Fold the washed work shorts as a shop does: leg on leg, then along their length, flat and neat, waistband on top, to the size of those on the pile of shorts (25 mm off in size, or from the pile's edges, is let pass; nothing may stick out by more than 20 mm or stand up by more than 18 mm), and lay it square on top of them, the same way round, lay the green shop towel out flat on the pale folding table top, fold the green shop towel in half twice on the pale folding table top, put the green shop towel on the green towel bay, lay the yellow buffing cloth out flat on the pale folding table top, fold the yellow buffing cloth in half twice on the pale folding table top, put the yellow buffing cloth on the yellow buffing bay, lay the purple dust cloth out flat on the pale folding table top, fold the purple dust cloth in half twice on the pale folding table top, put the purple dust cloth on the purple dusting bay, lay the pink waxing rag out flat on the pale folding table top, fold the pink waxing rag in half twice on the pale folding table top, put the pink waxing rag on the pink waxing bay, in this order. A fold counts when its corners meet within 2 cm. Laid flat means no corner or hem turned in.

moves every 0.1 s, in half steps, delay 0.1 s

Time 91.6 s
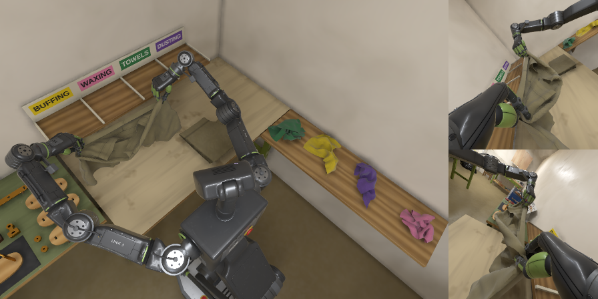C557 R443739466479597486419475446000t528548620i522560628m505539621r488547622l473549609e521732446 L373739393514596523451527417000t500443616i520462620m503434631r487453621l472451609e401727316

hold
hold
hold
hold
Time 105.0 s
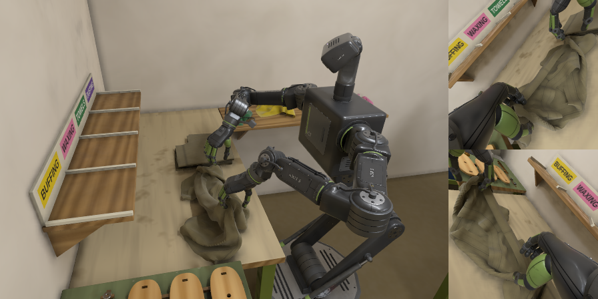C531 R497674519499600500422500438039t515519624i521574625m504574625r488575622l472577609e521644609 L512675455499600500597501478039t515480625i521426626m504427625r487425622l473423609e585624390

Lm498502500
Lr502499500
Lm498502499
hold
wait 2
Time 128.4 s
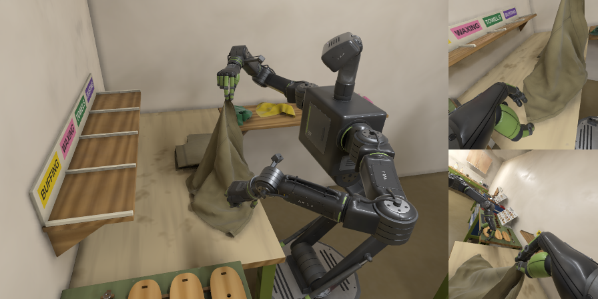C531 R504613540490588453464453420000t515539626i524549625m507552627r490543556l478542551e545626637 L518670451516592535590502456043t515482625i524424626m506424625r490460566l478461560e598627386

R488454480497522496500 L496488494520490488500
R488456480497520496500 L497488496521490490500
R488454480498522495500 L496488496520490492500
R487456482496524494500e474470476 L496488496519490494500
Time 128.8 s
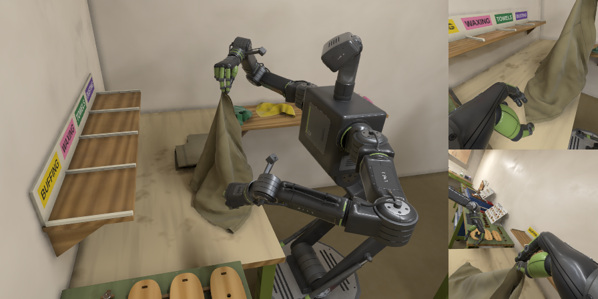C531 R501605536486587453451453426000t515539626i524549625m507552627r490543556l478542551e539623633 L517668450519585548593500463043t515482625i524424626m506424625r490460566l478461560e598628386

R488456483496526496500 L496488500520490497500e508500497
R491456482495526497500 L496488503520490497500
R489454481495524497500 L495488502518490496500
R488458480496524496500 L496492504519492494500
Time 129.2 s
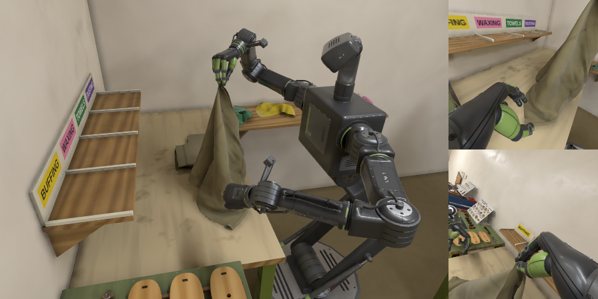C531 R498596532481586453437453438000t515539626i524549625m507552627r490543556l478542551e534617628 L515665450518577561595502470043t515482625i524424626m506424625r490460566l478461560e600628386

R488458480496526496500 L495492506521492495500
R487458482496526496500 L494492508520490497500
R485458481496524496500 L495492506518490496500
R485460481496524496500 L496492507518492496500
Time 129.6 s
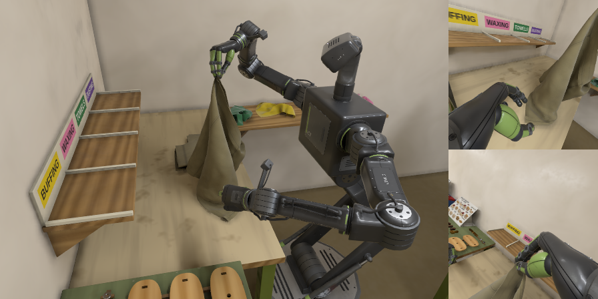C531 R494588528476586454425454453000t515539626i524549625m507552628r490543556l478542551e529609621 L513664452516567573597502476043t515482625i524424626m506424625r490460566l478461560e600630386

R485460481496526496500 L494492508521492495500
R486460479496526496500 L493492510521490495500
R487466482496522496500 L494494512518492496500
R488472485497520496500 L496494512515492497500
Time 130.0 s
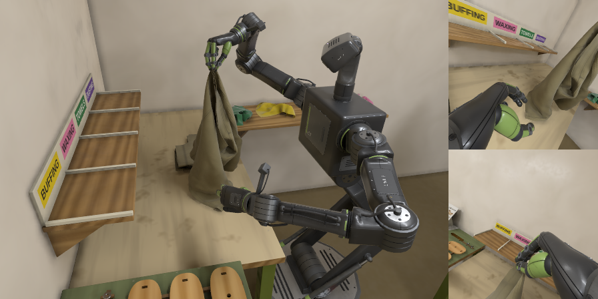C531 R490580523471585456416456469000t515538626i524549625m507552628r490543556l478542551e525601612 L512662454514555583599501483043t515482625i524424626m506424625r490460566l478461560e601632386

R490478488497516496500 L496494512513494497500
R493480492498512499500 L499496511510496498500
R497488496500508500500
hold
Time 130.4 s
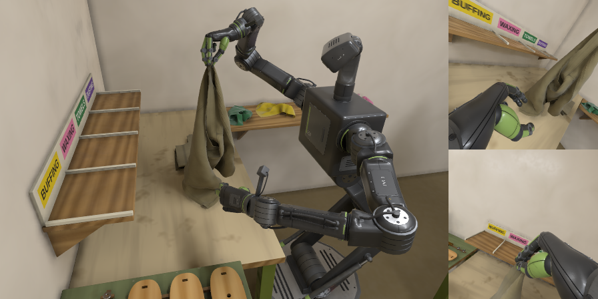C531 R487576521469585459412458479000t514538626i524549625m507552628r490543556l478542551e524595605 L511661456512547588599500487043t515482625i524424626m506424625r490460566l478461560e600633386

L502498501500498500500
hold
hold
hold
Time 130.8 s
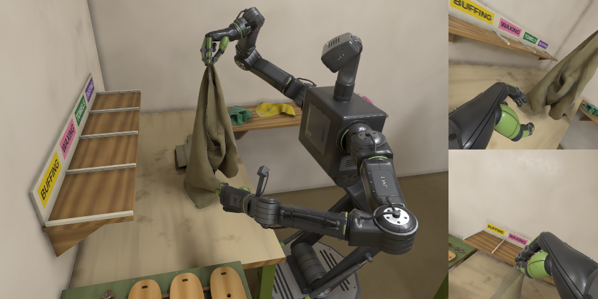C531 R488576521468585459412458480000t514538626i524549625m507552628r490543556l478542551e524595605 L511661456511547588599500488043t515482625i524424626m506424625r490460566l478461560e601633386

hold
R503496504
R502496505
L501496503
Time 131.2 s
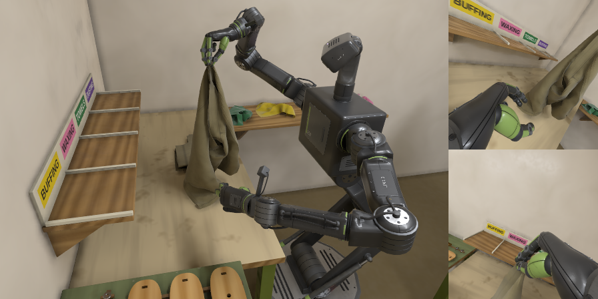C531 R487576521468585459412458480000t514538626i524549625m507552628r490543556l478542551e524595605 L511661456511547588599500488043t515482625i524424626m506424625r490460566l478461560e601633386

hold
hold
hold
hold
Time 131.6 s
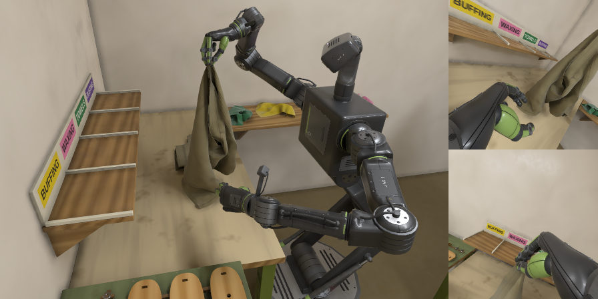C531 R487576521468585459412458480000t514538626i524549625m507552628r490543556l478542551e524595605 L510661456511547588599500488043t515482625i524424626m506424625r490460566l478461560e601633386

hold
hold
hold
hold
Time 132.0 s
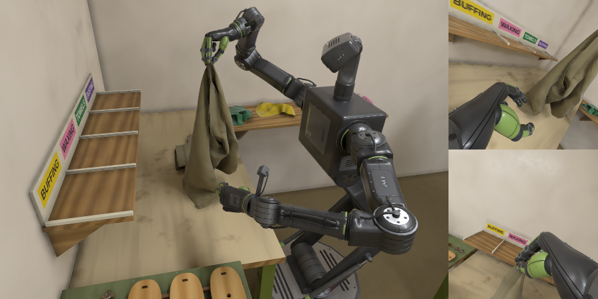C531 R487576521468585459412458480000t514538626i524549625m507552628r490543556l478542551e524595605 L510661456511547588599500488043t515482625i524424626m506424625r490460566l478461560e601633386

hold
hold
hold
hold
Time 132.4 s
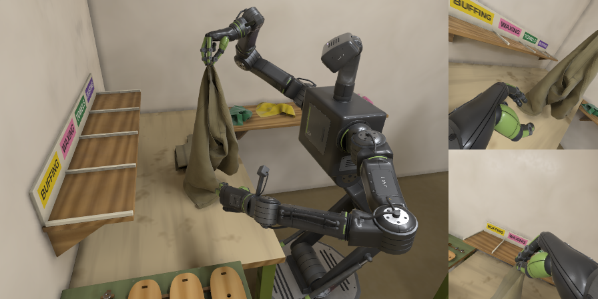C531 R487576521468585459412458480000t514538626i524549625m507552628r490543556l478542551e524595605 L510661456511547588599500488043t515482625i524424626m506424625r490460566l478461560e601633386

hold
hold
hold
hold
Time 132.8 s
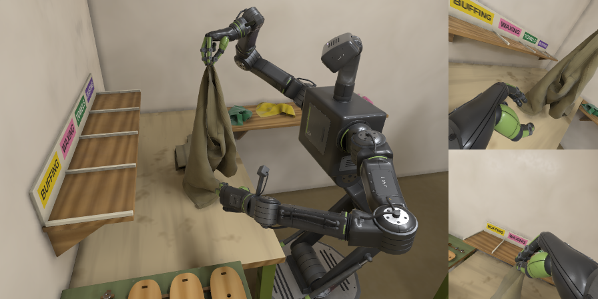C531 R487576521468585459412458480000t514538626i524549625m507552628r490543556l478542551e524595605 L510661456511547588599500488043t515482625i524424626m506424625r490460566l478461560e601633386

hold
hold
hold
hold
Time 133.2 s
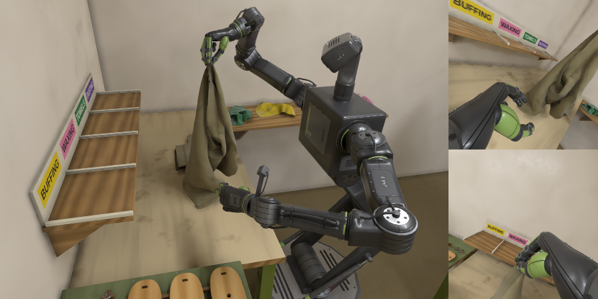C531 R487576521468585459412458480000t514538626i524549625m507552628r490543556l478542551e524595605 L510661456511547588599500488043t515482625i524424626m506424625r490460566l478461560e601633386

hold
hold
hold
hold
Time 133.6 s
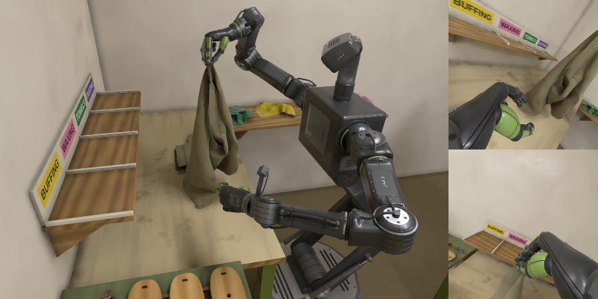C531 R487576521468585459412458480000t514538626i524549625m507552628r490543556l478542551e524595605 L510661456511547588599500488043t515482625i524424626m506424625r490460566l478461560e601633386

hold
hold
hold
hold
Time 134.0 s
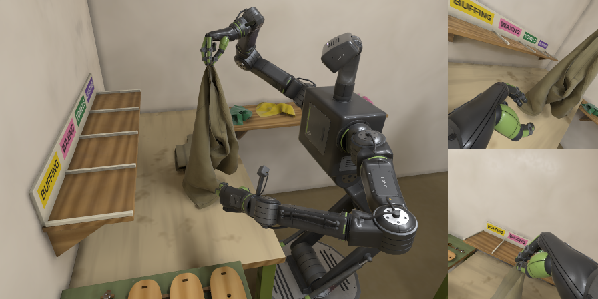C531 R487576521468585459412458480000t514538626i524549625m507552628r490543556l478542551e524595605 L510661456511547588599500488043t515482625i524424626m506424625r490460566l478461560e601633386

hold
hold
hold
hold
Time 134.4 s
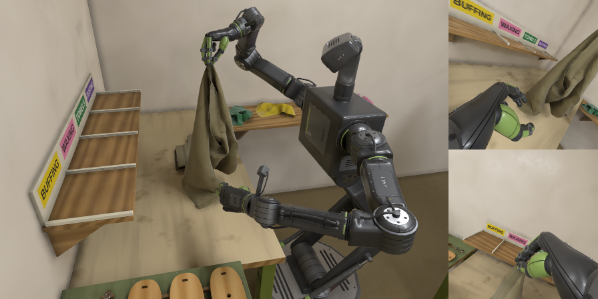C531 R487576521468585459412458480000t514538626i524549625m507552628r490543556l478542551e524595605 L510661456511547588599500488043t515482625i524424626m506424625r490460566l478461560e601633386

hold
hold
hold
hold
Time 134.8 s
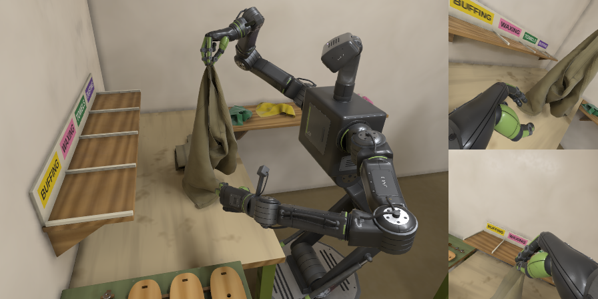C531 R487576521468585459412458480000t514538626i524549625m507552628r490543556l478542551e524595605 L510661456511547588599500488043t515482625i524424626m506424625r490460566l478461560e601633386

hold
hold
hold
hold
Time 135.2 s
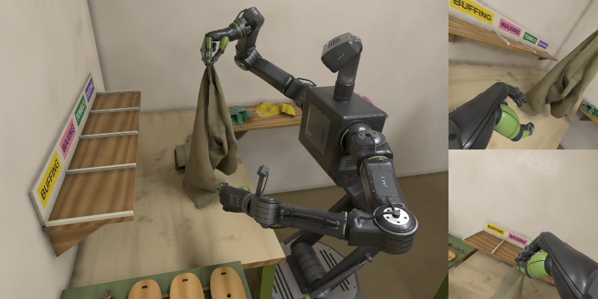C531 R487576521468585459412458480000t514538626i524549625m507552628r490543556l478542551e524595605 L510661456511547588599500488043t515482625i524424626m506424625r490460566l478461560e601633386

hold
hold
hold
hold
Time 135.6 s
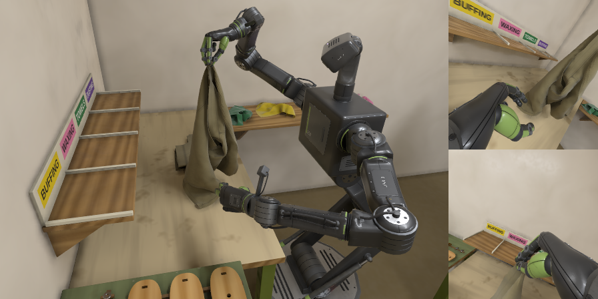C531 R487576521468585459412458480000t514538626i524549625m507552628r490543556l478542551e524595605 L510661456511547588599500488043t515482625i524424626m506424625r490460566l478461560e601633386

hold
hold
hold
hold
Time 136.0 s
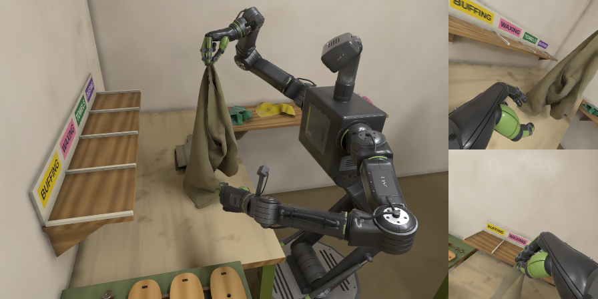C531 R487576521468585459412458480000t514538626i524549625m507552628r490543556l478542551e524595605 L510661456511547588599500488043t515482625i524424626m506424625r490460566l478461560e601633386

hold
L501492503496504503500
L501484507494506508500
L499478511492508512500
L498474513490512515500
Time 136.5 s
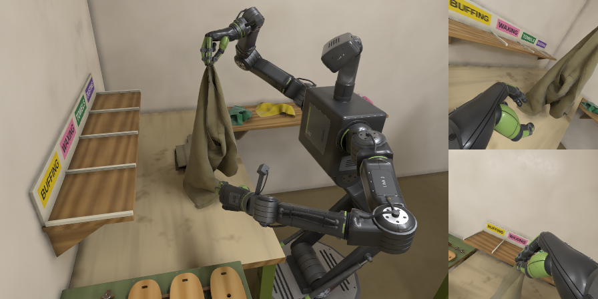C531 R487576521468585459412458480000t514538626i524549625m507552628r490543556l478542551e524595605 L510660456512549586599502485043t515482625i524424626m506424625r490460566l478461560e600633386

L496470516486514518500
L496468521486514520500
L497468523486514520500
L497470523486514520500
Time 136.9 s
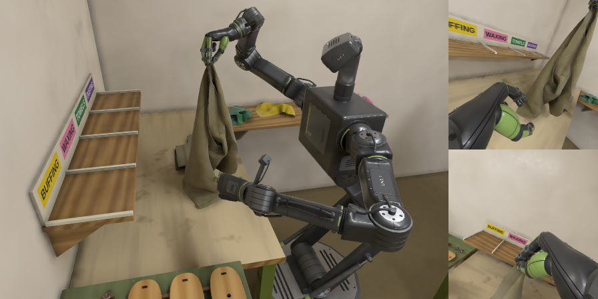C531 R487576521468585459412458480000t514538626i524549625m507552628r490543556l478542551e524595605 L509655459513558580596513475043t515482625i524424626m506424625r490460566l478461560e597632387

L496472525487516521500e475486505
L497474528487516521500
L497474528486514520500
L497474528486514520500
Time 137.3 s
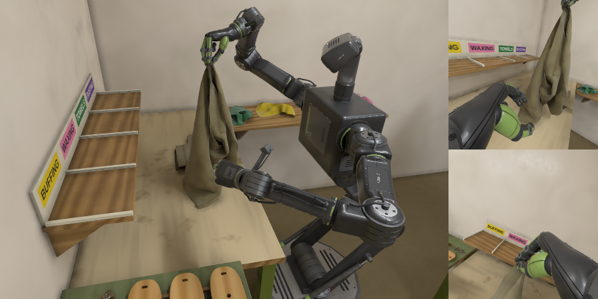C531 R487576521468585459412458480000t514539626i524549625m507552628r490543556l478542551e524595605 L508649464512568573590524463043t515482625i524424626m506424625r490460566l478461560e592629388

L495476527486516520500
L495480527486516520500
L495484527486514520500
L494484529487514521500
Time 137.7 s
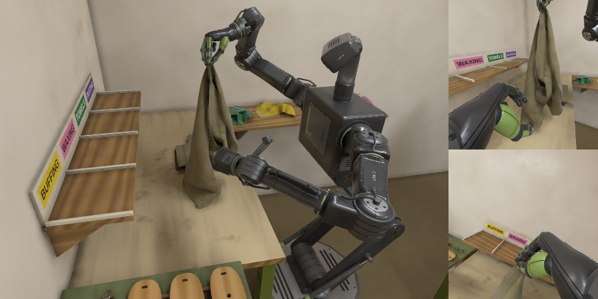C531 R487576521468585459412458480000t514539626i524549625m507552628r490543556l478542551e524595605 L507645469509577563581531450043t515482625i524424626m506424625r490460566l478461560e586627390

L494488529487514521500
L494492529487514521500
L495494531494514521500
L494494533500514522500
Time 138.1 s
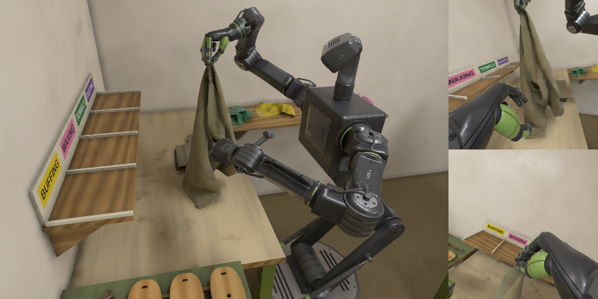C531 R487576521468585459412458480000t514539626i524549625m507552628r490543556l478542551e524595605 L505643475503584555569537439043t515482625i524424626m506424625r490460566l478461560e580626392

L494496533503514524500
L494494533503514524500
L494494535503514524500e478514513
L493496537503514524500
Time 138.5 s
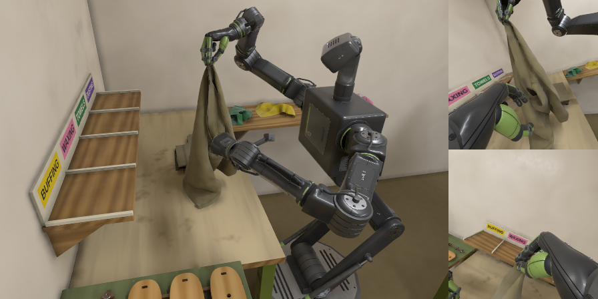C531 R487576521468585459412458480000t514539626i524549625m507552628r490543556l478542551e524595605 L503642483494583556553550432043t515482625i524424626m506424625r490460566l478461560e575630395

L493496537503514526500
L493500537503514524500
L492496534504514522500
L494498530503512520500
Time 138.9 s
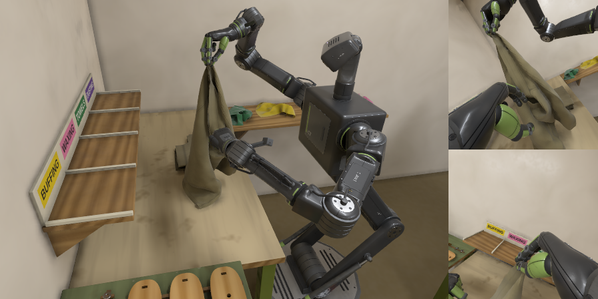C531 R487576521468585459412458480000t514539626i524549625m507552628r490543556l478542551e524594605 L500642491485579559535560428043t515482625i524424626m506424625r490460566l478461560e570635399

L496498525501510516500
L497498519501506512500
L500498509501502507500
hold
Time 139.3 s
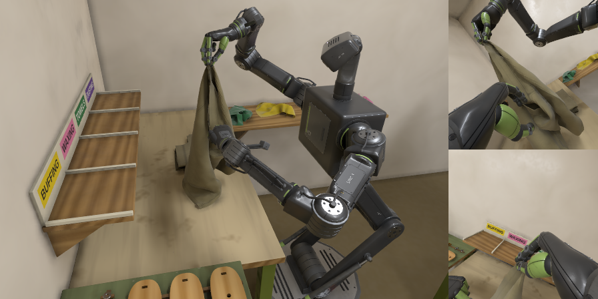C531 R487576521468585459412458480000t514539626i524549625m507552628r490543556l478542551e524594605 L499642495481577561524564427043t515482625i524424626m506424625r490460566l478461560e567638401

hold
hold
L502498501
hold
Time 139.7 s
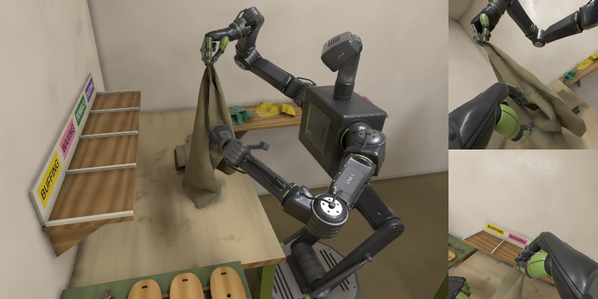C531 R487576521468585459412457480000t514539626i524549625m507552628r490543556l478542551e524594605 L499642496480577561524564427043t515482625i524424626m506424625r490460566l478461560e567638401

hold
hold
hold
hold
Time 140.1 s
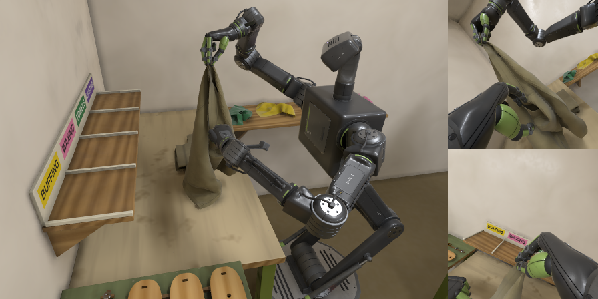C531 R487576521468585459412458480000t514539626i524549625m507552628r490543556l478542551e524594605 L498642496480577561524564427043t515482625i524424626m506424625r490460566l478461560e567638401

hold
hold
hold
hold
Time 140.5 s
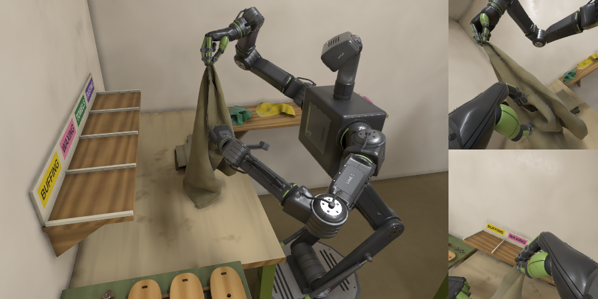C531 R487576521468585459412458480000t514539626i524549625m507552628r490543556l478542551e524594605 L498642496480577561524564427043t515482625i524424626m506424625r490460566l478461560e567638401

hold
hold
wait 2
L502502505
L498508513
